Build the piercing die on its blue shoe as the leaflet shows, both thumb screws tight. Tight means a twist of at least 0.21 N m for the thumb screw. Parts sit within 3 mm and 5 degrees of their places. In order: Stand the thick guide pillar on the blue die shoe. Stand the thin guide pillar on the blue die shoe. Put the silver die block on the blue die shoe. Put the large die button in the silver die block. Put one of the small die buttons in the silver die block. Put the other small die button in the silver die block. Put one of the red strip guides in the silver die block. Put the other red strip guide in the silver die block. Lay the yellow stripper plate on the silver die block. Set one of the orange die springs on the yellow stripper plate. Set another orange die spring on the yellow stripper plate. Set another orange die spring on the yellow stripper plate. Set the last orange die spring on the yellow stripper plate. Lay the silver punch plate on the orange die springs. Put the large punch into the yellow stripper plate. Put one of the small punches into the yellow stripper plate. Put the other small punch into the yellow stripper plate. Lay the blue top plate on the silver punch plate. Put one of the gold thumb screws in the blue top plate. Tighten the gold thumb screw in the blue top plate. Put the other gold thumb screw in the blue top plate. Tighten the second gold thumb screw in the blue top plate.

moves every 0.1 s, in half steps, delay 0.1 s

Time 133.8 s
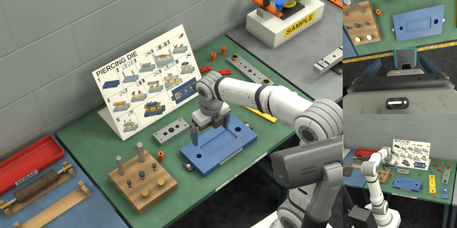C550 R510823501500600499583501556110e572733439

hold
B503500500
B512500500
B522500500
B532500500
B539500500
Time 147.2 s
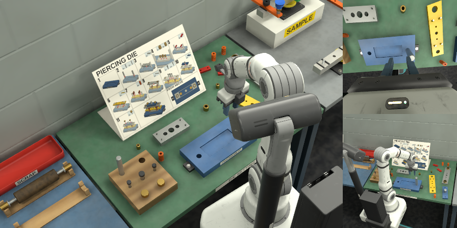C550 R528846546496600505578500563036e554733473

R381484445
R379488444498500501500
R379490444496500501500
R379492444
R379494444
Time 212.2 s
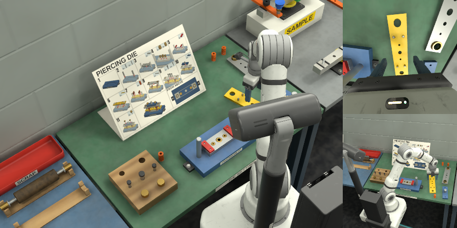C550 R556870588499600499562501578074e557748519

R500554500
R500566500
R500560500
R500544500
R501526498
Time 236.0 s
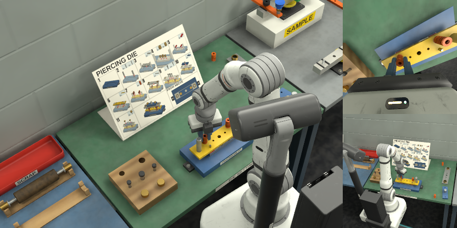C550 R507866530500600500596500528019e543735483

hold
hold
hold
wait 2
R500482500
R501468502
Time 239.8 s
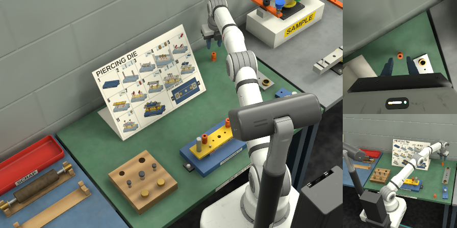C550 R519868657495599512596501529037e540801559

R500548500
R501558498
R501550498
R500536500
R500522500
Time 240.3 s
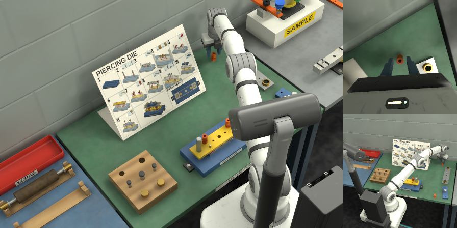C550 R519880657495599512596501529037e539804560

R500512500502500501474
hold
hold
hold
hold
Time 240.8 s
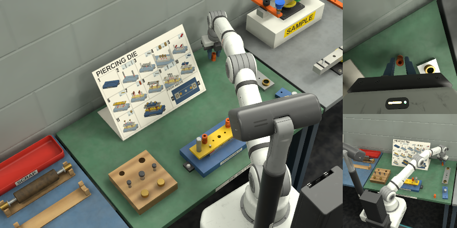C550 R519882657495599513596501529023e539804560

hold
hold
R500498500500500500492
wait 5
R500484500
R501464496
R503438482
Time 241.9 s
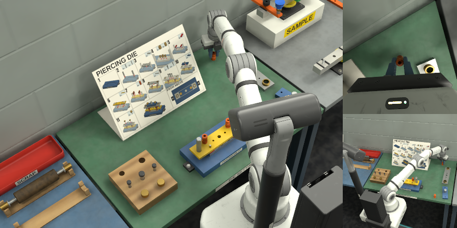C550 R519880657495599513596501529019e539804560

R504422464
R508412436498496499500
R511418412498494499500
R513428396500494500500
R513440389500496500500
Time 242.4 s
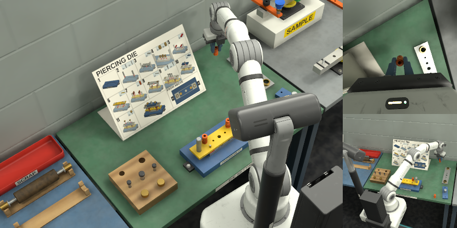C550 R521861642495599513595501531019e541780549

R513448383498494499500
R513454381498494499500
R514460379498494499500
R516464380498494499500
R514466379498494499500
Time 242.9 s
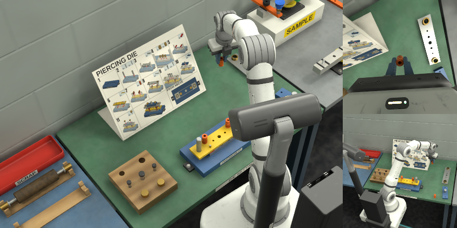C550 R525848611494599513593500536019e545752524

R514468377498494499500
R514472377498494499500
R516478378498494499500
R515484375498494499500
R515492375498494499500
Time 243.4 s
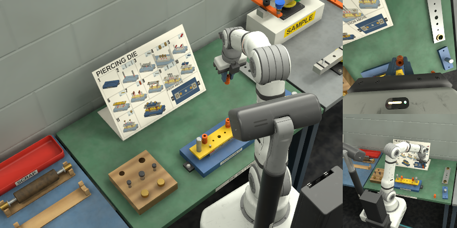C550 R530841579494599513591500541019e550737496

R515504375498494499500
R514520379498494501500
R512544393499494502500
R510562415
R507564446498498499500
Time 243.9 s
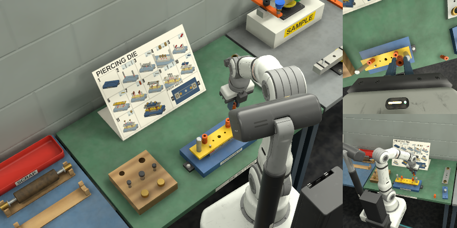C550 R533847549493599513589500546019e555733470

R504556472
R501540490
R499524496
R501514498
R500512500
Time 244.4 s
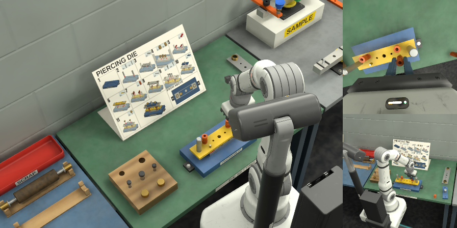C550 R534858543493599512589501546019e554733473

hold
hold
hold
hold
hold
R501510498
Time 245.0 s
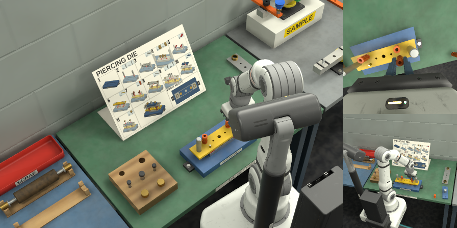C550 R534859543493599512589501546019e554733475

R501520498
R501524498
R500522500
R500516500
R500512500
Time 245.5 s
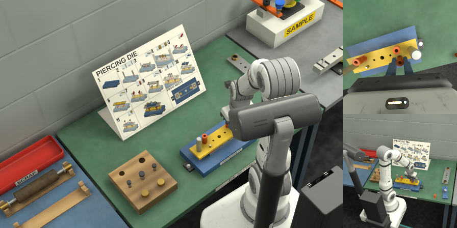C550 R534864543493599512589501546019e553734479

hold
hold
hold
R500500500500498500510
R500500500500498500508
hold
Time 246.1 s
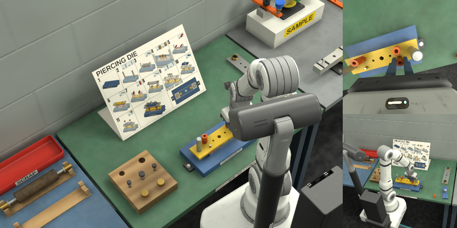C550 R534865543493599512589501546019e552734480

hold
hold
hold
R500484500
R502464501
R510438501
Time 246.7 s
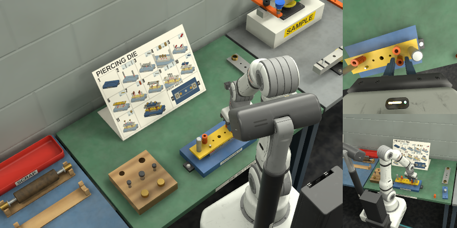C550 R534864543493599512588501547027e553734479

R521424506501498498503
R549432518497492497500
R579454531495484495500
R601486541493480494500
R611512542493478494504
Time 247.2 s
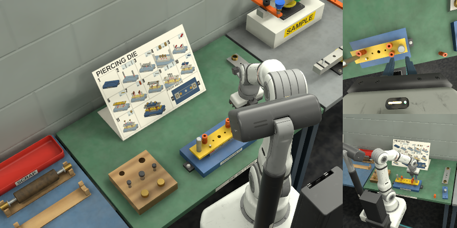C550 R544849546494599510585500552030e556733468

R615532543493478494500
R615544543493480494500
R613548543494480492500
R609550542494478492504
R596550536495480495500
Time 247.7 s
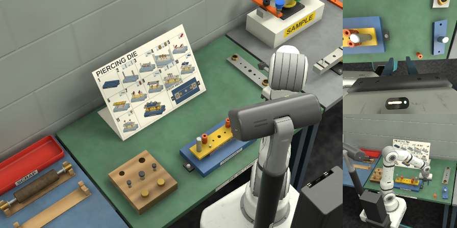C550 R573856558497600504574500567034e561735488

R583546530495484496500
R558538523497490497500
R537530515499494498500
R519520507501496498500
R508510502501498498500
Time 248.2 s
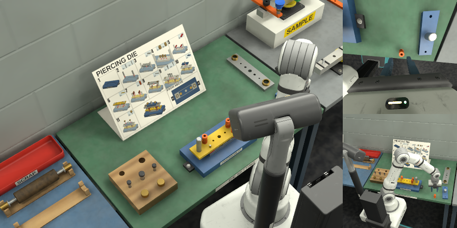C550 R591866565499600499565501576038e570741504

hold
hold
hold
hold
hold
R500514500
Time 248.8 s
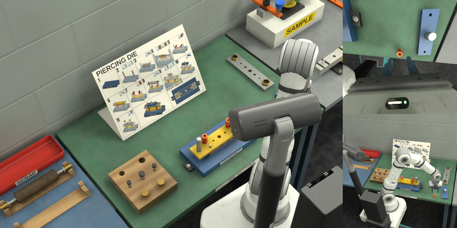C550 R592868565499600500564501577038e571742505

R500530500
R500550500
R498558499
R498552499
R500536500
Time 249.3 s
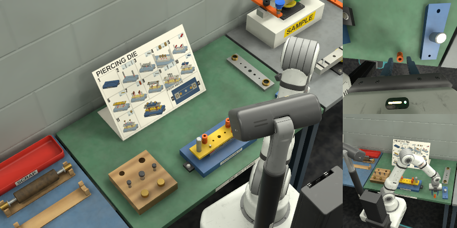C550 R592878565499600499564501577038e573745511

R500522500
R500510500500500500473
R500504500
hold
hold
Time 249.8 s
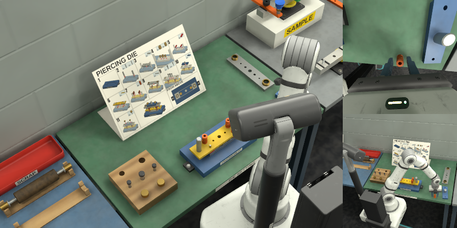C550 R592883565499600499564501577033e575748515

hold
hold
hold
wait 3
R500482500500500500504
R497464497
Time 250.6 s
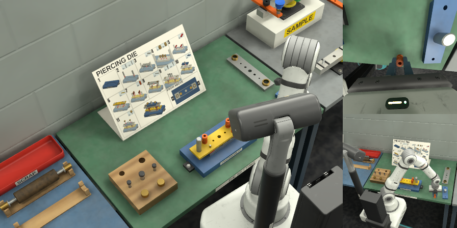C550 R592883565499600499564501577018e575748515

R477442487500498500500
R453430476500496500500
R426428462500494500500
R407434453500494500500
R396444447500494500500
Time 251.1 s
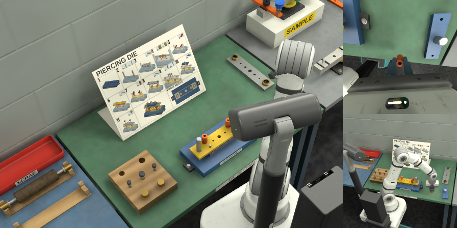C550 R581866559500600500562500579018e564738496

R391450446499492502500
R389456445498492501500
R389460445498492501500
R389464445499492502500
R387468443499492502500
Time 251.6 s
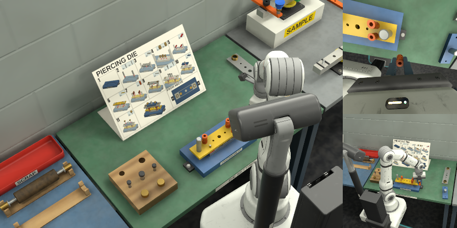C550 R555855546501600500557500582018e556733478

R386474442499492502500
R383482444499492504500
R386496442497492503500
R391510446498492501500
R414530459499494502500
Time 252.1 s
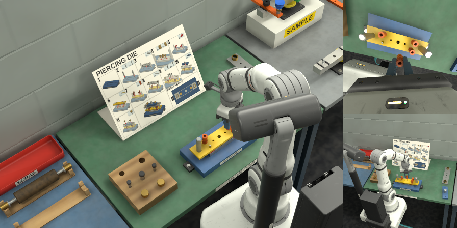C550 R523850530501600500550500586018e556733466

R441546473499496504500
R469542485
R487530494
R496518499500500500500
R500512500
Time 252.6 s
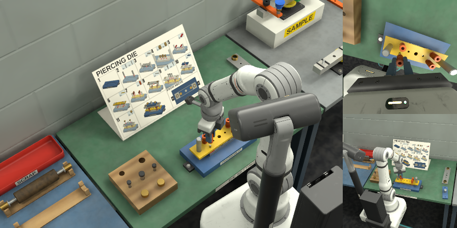C550 R512859524500600499548501588018e550733473

R499506502
R500502500
hold
hold
hold
R500510500
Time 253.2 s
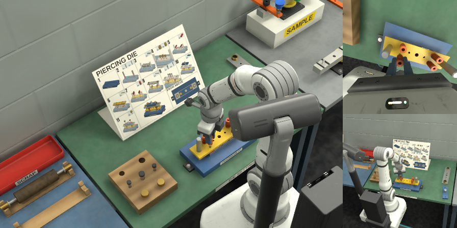C550 R512860524500600499548501588018e550733474

R500522500
R500526500
R501522498
R501516498
R500510500
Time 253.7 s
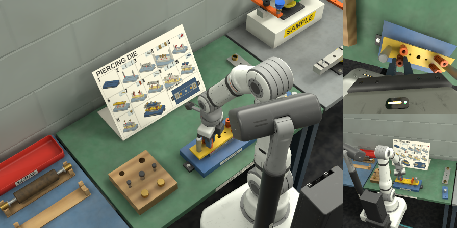C550 R512865524500600499548500588018e547734477

R500506500
hold
hold
R500500500500500500510
R500500500500500500509
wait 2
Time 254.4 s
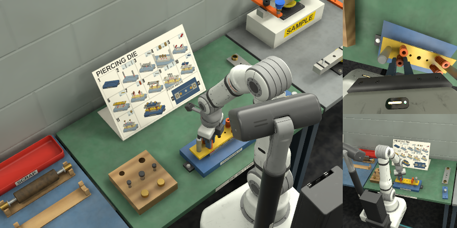C550 R512866524500600499548501588019e546734479

hold
hold
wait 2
R500484500
R501468502
R506452514
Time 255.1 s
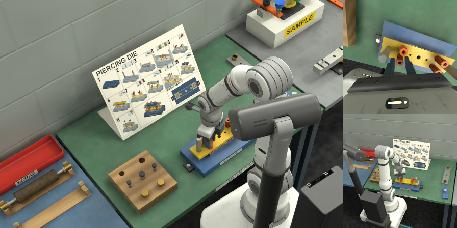C550 R512864524500600499548501588027e547734478

R514446531500504500507
R527456564500508500500
R540472593500510500511
R546488609501510498500
R547498613501512498505
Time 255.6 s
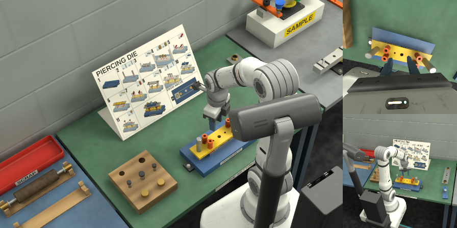C550 R518853540499600499553501585039e550733476

R548504614501512498500
R550510616500512500505
R548514616500512500500
R548516614502514499506
R548516614502512499500
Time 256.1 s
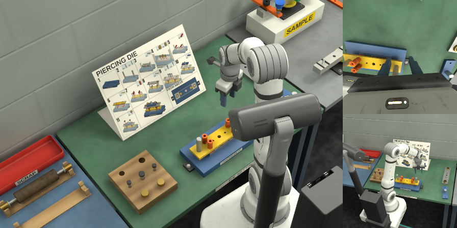C550 R531855570499600499562502578054e548738497

R549518614501512498505
R548520616501512498500
R546520615502512499505
R547520613502512501500
R547522613502514501505
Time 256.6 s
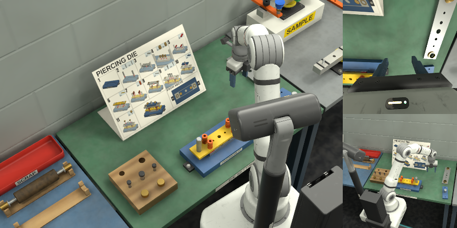C550 R543860600500600499570501571065e551749520

R547524613500514500500
R545524611501512498504
R542524599502510499500
R534524585502508501500
R525520559502506501500
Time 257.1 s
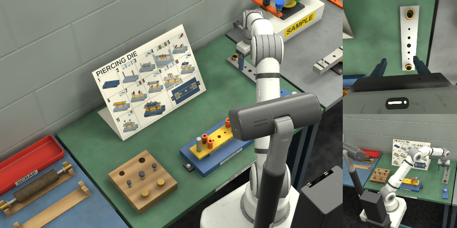C550 R555865628499600499577501563074e556767541

R516518540502504499500
R507510519
R502508509
hold
hold
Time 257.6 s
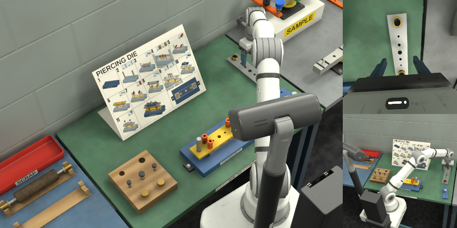C550 R558869635500600499579501561074e558777549

R500498500
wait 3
R500514500
R500534500
R501558498
R501570498
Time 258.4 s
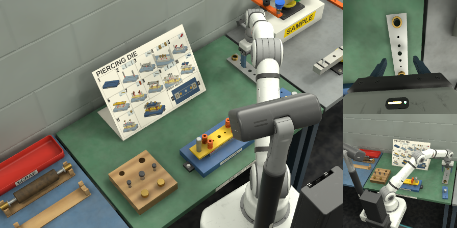C550 R557872635500600500579500561074e558778549

R501564498
R500546500
R500526500
R500514500500502500475
hold
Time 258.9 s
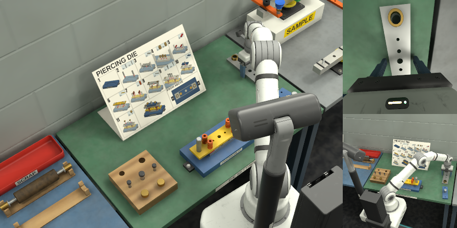C550 R558886635500600499579500561074e558784553

hold
hold
hold
hold
hold
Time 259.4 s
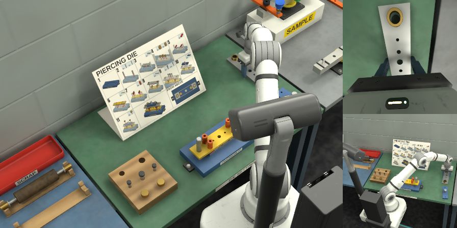C550 R558887635500600499580501561058e558784553

hold
R501484498
R500464494500498500500
R492436477500488500500
R482414453502478501500
R470404425502466501500
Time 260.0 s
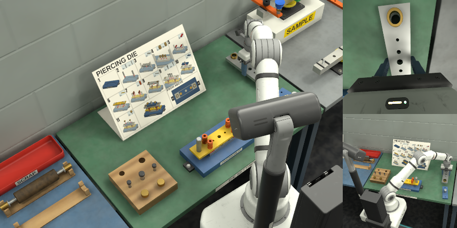C550 R557880632500600499576501565058e557780551

R463412404500458500500
R460424393500452500500
R459436390498450499500
R457442390498450499500
R457444388500450500500
